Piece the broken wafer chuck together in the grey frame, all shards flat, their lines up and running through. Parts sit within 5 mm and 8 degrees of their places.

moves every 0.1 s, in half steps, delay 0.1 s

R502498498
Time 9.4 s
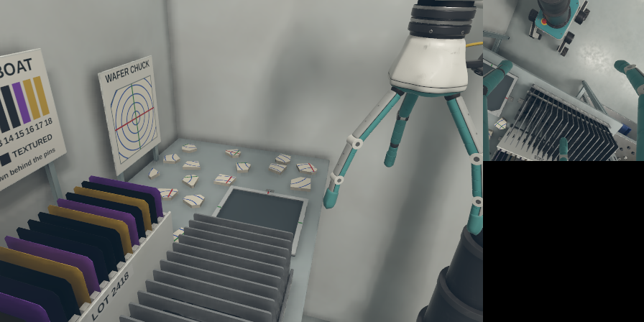C528 R552561347500600500471500404175t500404700i583548700m417548700e539483435

R502494498
R502482498e498498502
R502464498e498488502
R502446498e498478502
R502438498e498468502
R502436498e498462500
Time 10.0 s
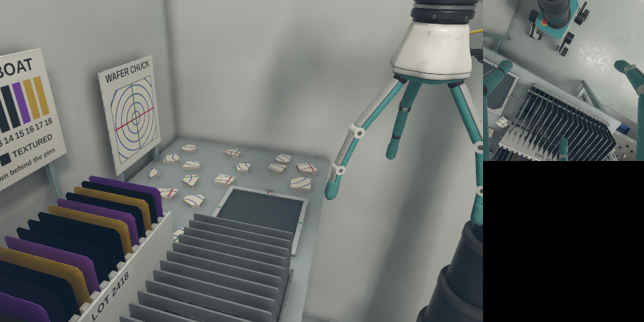C528 R552556347500600500471500404175t500404700i583548700m417548700e538481435

R502434498e500456500
R501444496e500458500
R501452496e498462500
R502450498e498462500
R502450498e498460500
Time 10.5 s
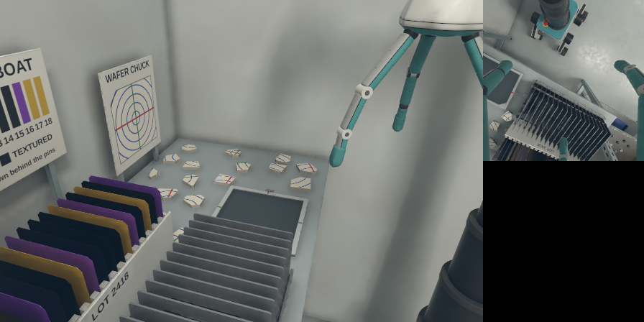C528 R552545347500600500471500404175t500404700i583548700m417548700e538473435

R502456498e498462502
R502472498e500478498
hold
hold
hold
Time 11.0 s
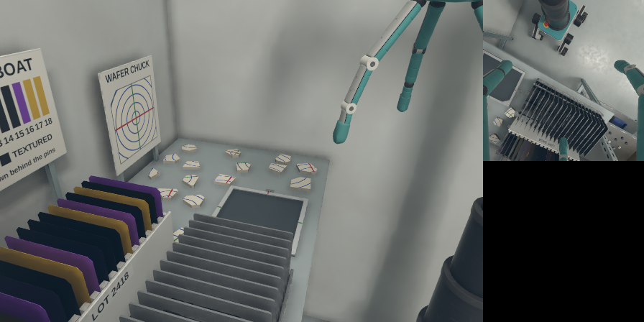C528 R552538347500600500471500404175t500404700i583548700m417548700e538467435

B501501503
B505505512
B511510526
B517516540
B521521553
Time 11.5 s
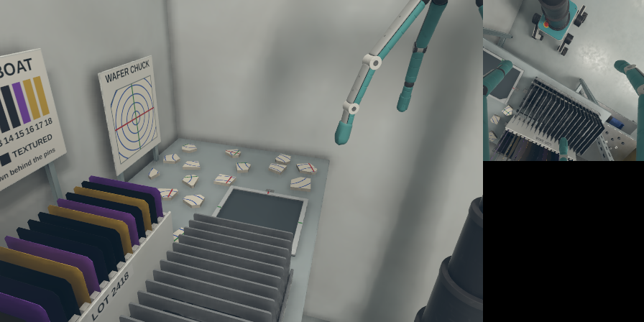C528 R551537344500600499475499403175t500404700i583548700m417548700e533467430

B525526563
B527528569
B529529572
B529529573
B527528570
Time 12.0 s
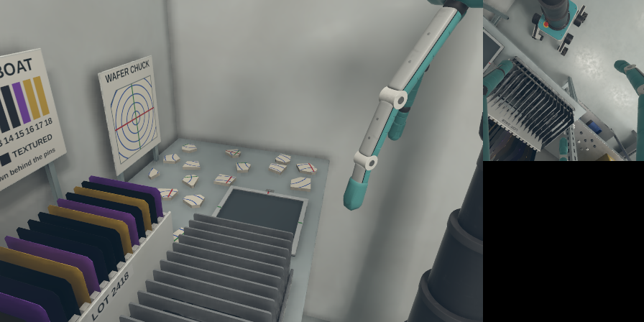C528 R544537316500600500498500400175t500404700i583548700m417548700e507467396

B524525564
B522521555
B518517543
B512511529
B505505514
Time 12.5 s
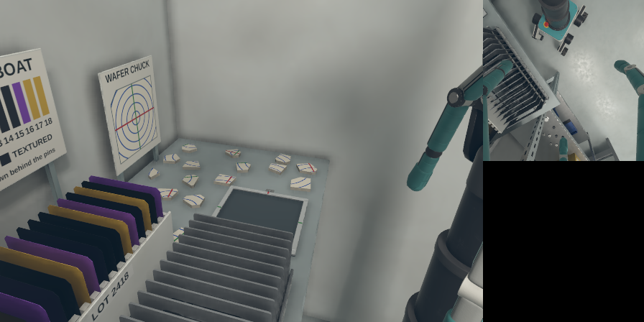C528 R544537290500600500520500402175t500404700i583548700m417548700e490467361

hold
hold
hold
hold
hold
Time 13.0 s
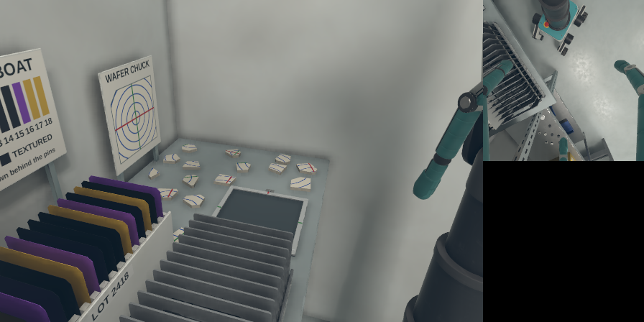C528 R544537289500600500523500403175t500404700i583548700m417548700e488467358

hold
hold
hold
R506498497499508492500t500501500i499500500m501500500
R505496495499518482500t500507500i494497500m506497500
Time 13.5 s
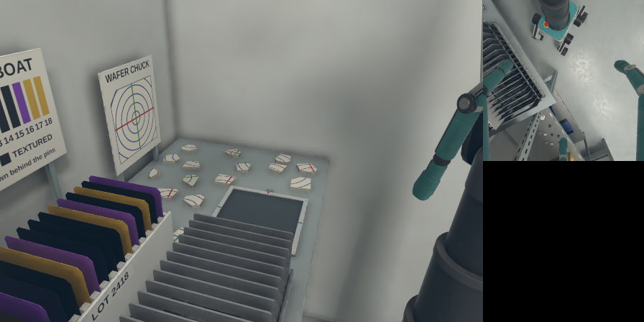C528 R544537288500600500523500403175t500404700i583548700m417548700e489467357

R503494495497532468500t500512500i490494500m510494500
R495494495497544456500t500511500i490494500m510494500
R485494496499558441500t500511500i491494500m509494500
R477494498499570431500t500511500i491494500m509494500
R465496500502578423500t500511500i491495500m509495500
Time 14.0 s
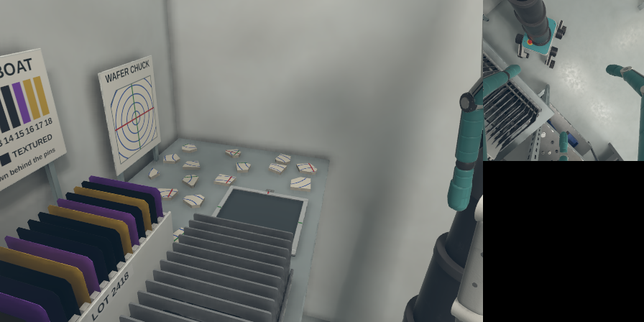C528 R545536287522598496500496400149t500419700i570540700m430540700e485476366

R458496503501582421500t500511500i490495500m510495500
R446498507505584418500t500511500i490495500m510495500
R437500512507584420500t500511500i490495500m510495500
R428504520509584419500t500511500i490494500m510494500
R419506525511584419500t500511500i490494500m510494500e542602649
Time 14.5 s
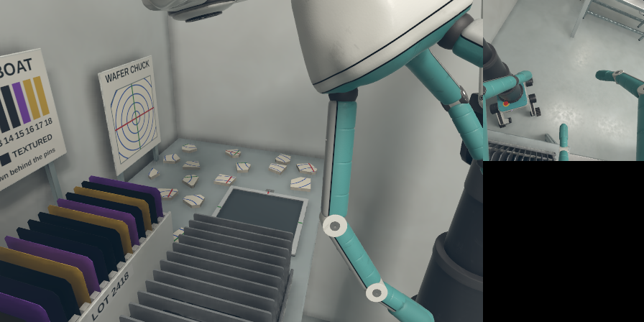C528 R539534287561574473448512415112t500438700i554532700m446532700e483500392

R412510532511584419500t500511500i490494500m510494500e553592650
R407512541513582419500t500512500i490494500m510494500
R401516551513582419500t500512500i490494500m510494500
R396518559515582417500t500504499i494497499m506497499
R390520571515582417500t500517496i478487495m521487495
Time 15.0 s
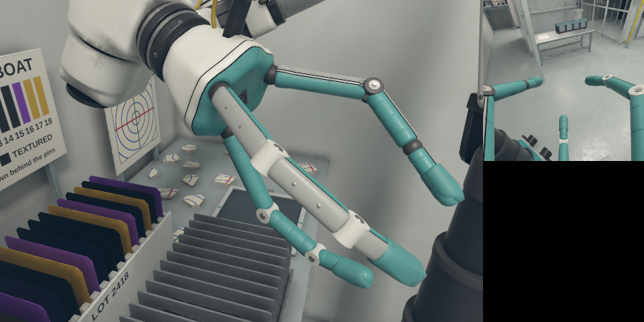C528 R522533291569540439429554455074t500458700i538522700m462522700e493518421

R387520579515580417500t500502500i497498500m502498500
R385520590515580417500t500511499i487492498m513492498e597516638
R386518595513580417500t500493502i509505502m492505502e598502632
R387512601511580417500e599488626
R389506603509578418500t500493501
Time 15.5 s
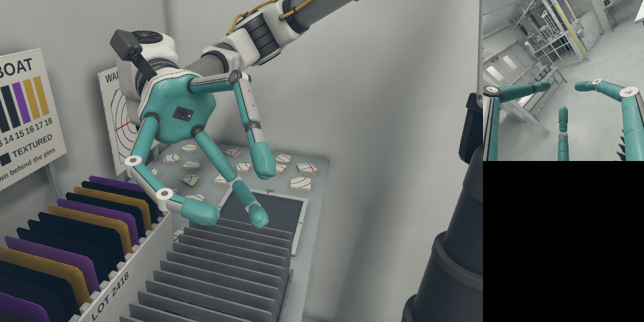C528 R497536305541515410459591497045t500469698i524514698m476514698e511525448

R390498607505576418500
R392492607501576419500
R394486608497576417500
R398482608493576418500
R400478609489576417500
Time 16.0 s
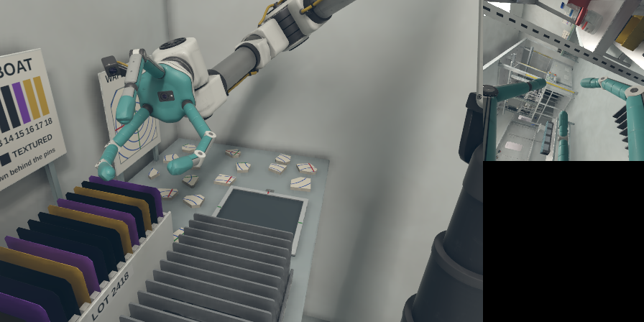C528 R471535326496508400517598507063t500462699i533519699m467519699e530520469

R404478609484576415500
R410480606480576416500
R418486605476576417500
R426494605474576417500
R434502606472578417500
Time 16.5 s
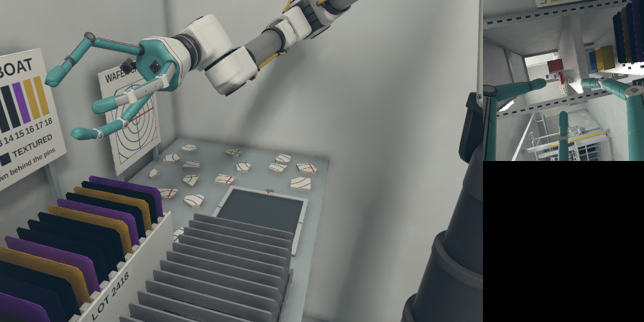C528 R449532349452514413565572475063t500462699i533519699m467519699e544515479

R447514608470580418500e549528502
R457526610469580420500e542532497
R474540614469582422500e535532492
R486554616471582422500e525524494
R504566615473582421500e519518495
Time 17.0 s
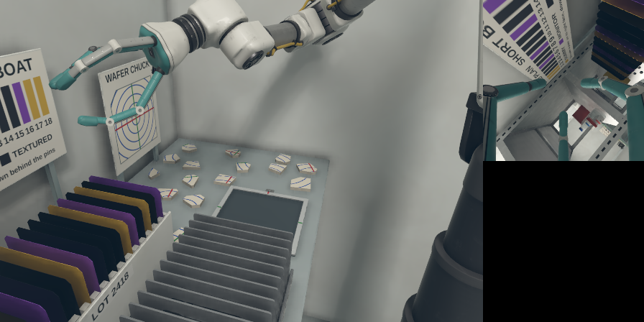C528 R436537373426535442567522429063t500462699i533519699m467519699e552520479

R519576615475582423500
R536582612478580425500
R552586607482578428500
R567586601487574429500
R578586595489572431500
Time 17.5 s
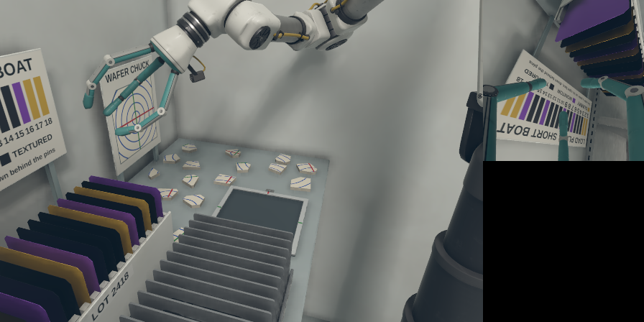C528 R439555398430566473520482404063t500462699i533519699m467519699e555522479

R589582589491568431500
R600578581493566432500
R611572573497562432500
R616564566499558431500
R612552555500550437500e505496503
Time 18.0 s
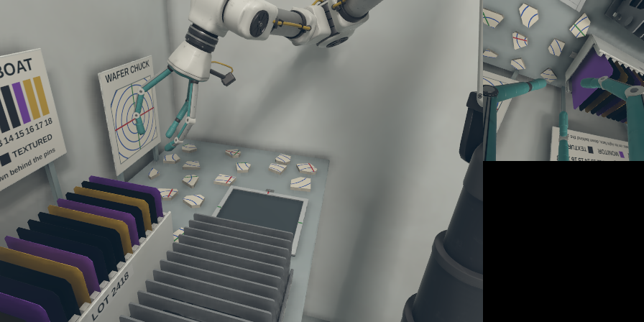C528 R459573418461592494465479409063t500462699i533519699m467519699e557520480

R600540545501542445500
R584528531501532455500
R564518522500524465500
R540510512500514478500
hold
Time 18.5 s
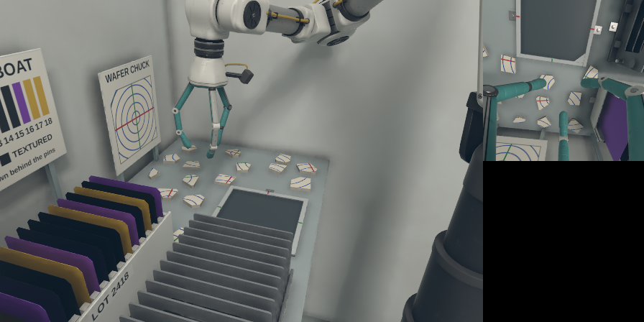C528 R480583427495600500436496423063t500462699i533519699m467519699e558520481

hold
hold
R504498497
hold
R502498498500502500500t500502500i498499500m502499500
R495506497500512500500t500506499i493496499m507496499
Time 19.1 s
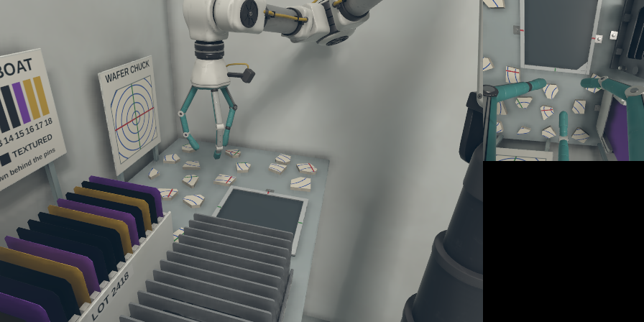C528 R483583428500600500434500425063t500462699i533519699m467519699e557520481

R485516494500528500500t500502500i499499500m501499500
R470532491500554500500e482534477
R455546487500578500500e471536470
R445556487500598500500e467552457
R439562486500608502500
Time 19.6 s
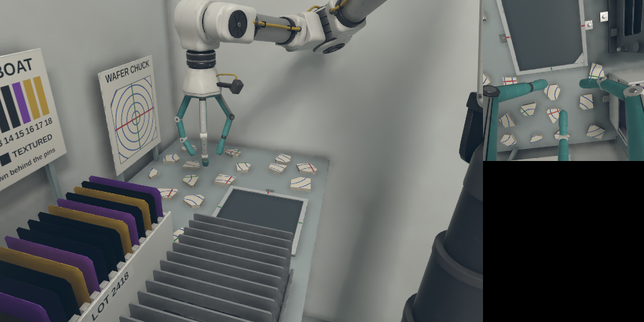C528 R478589427501600500414500449059t500464699i531518699m469518699e554524477

R437564484502614502500
R437566484502614502500
R439566484502616502500
R439566484500616502500
R439566484500616502500
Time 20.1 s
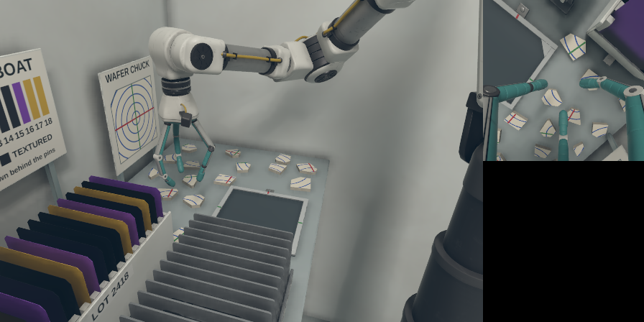C528 R465602424501600500403501524059t500464699i531518699m469518699e548539463

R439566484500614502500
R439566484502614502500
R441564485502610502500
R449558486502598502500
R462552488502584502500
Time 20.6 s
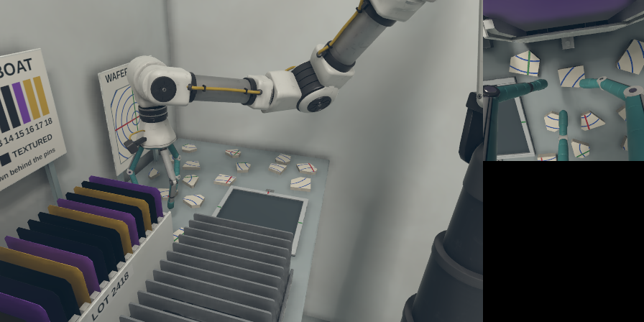C528 R453615422501600499442501582059t500464699i531518699m469518699e541552444

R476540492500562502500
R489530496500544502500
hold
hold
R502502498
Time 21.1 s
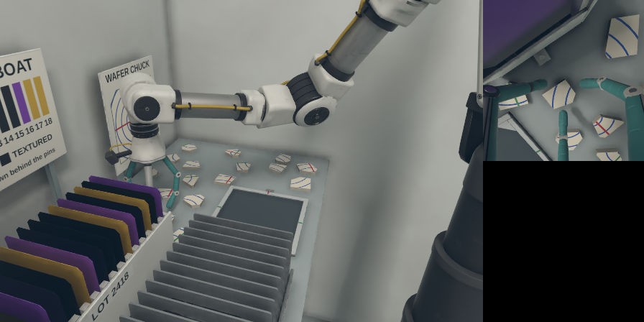C528 R447623420501600499482501598059t500464699i531518699m469518699e538556434

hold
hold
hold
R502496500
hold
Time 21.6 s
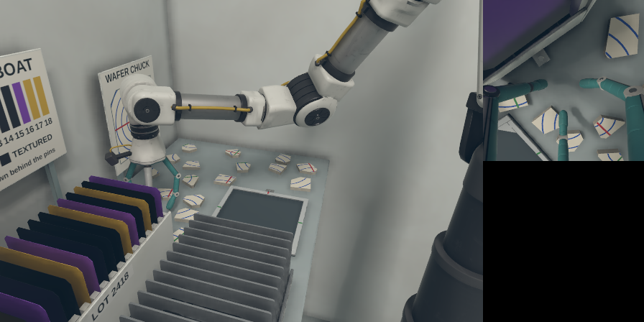C528 R447624420500600499483501598059t500464699i531518699m469518699e538556433

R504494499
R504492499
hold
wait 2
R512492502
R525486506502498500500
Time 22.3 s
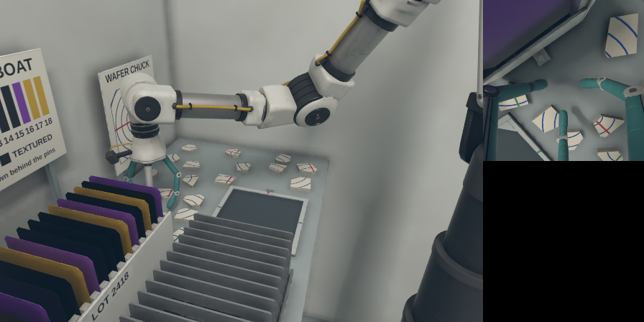C528 R448623420500600499483501598059t500464699i531518699m469518699e539556434

R553486514502494500500
R574490520502490500500e564506544
R585496523500490500500e575504549
R581500523500490500500
R559506517
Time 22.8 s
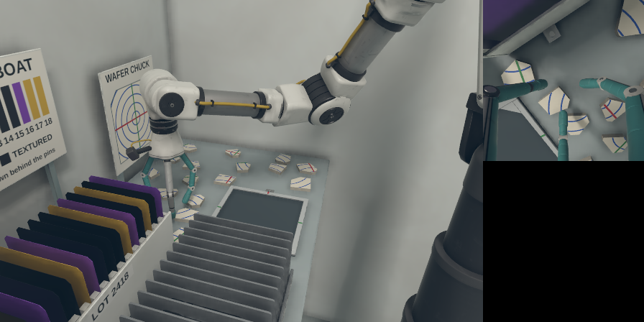C528 R459621424500600500478500598059t500464699i531518699m469518699e548557439

R538510510500494500500
R519508503
hold
hold
hold
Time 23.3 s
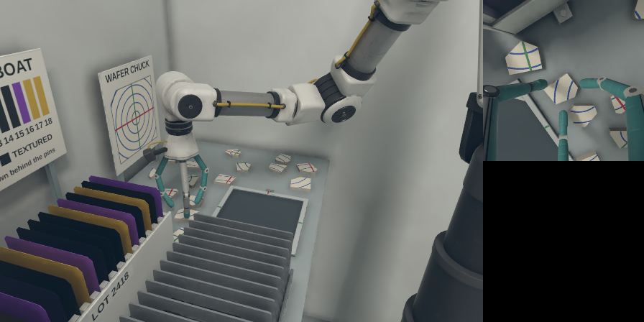C528 R465623426500600500475500597059t500464699i531518699m469518699e555558443

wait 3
R504498497
hold
hold
R502498498e498508486
Re500522460
Re501532433
Re501536417
Re497536409
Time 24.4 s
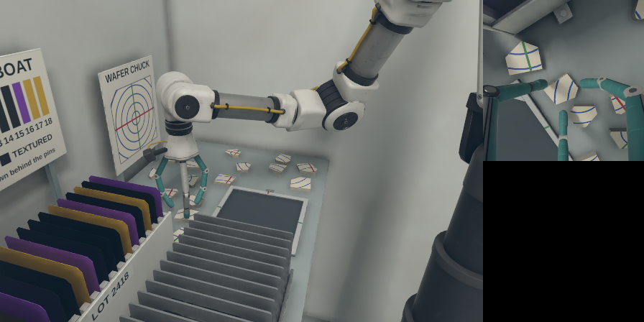C528 R465623426500600500475500597059t500464699i531518699m469518699e556560438

Re495532408
Re491524420
hold
hold
hold
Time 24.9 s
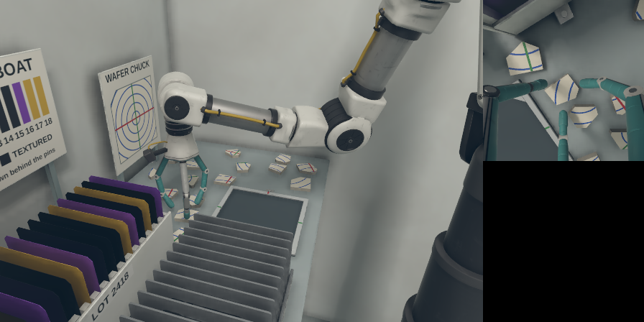C528 R465624426500600500475500597059t500464699i531518699m469518699e555566421

hold
hold
R502504500
R502512500
R502524500
R502530500
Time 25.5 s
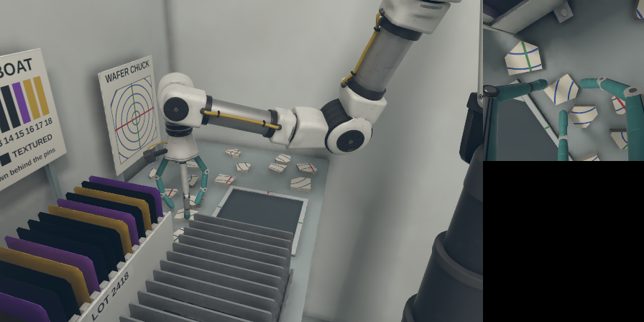C528 R465624426500600500475500597059t500464699i531518699m469518699e555567420

R502528500
R504520499502500500500
hold
R504504497
hold
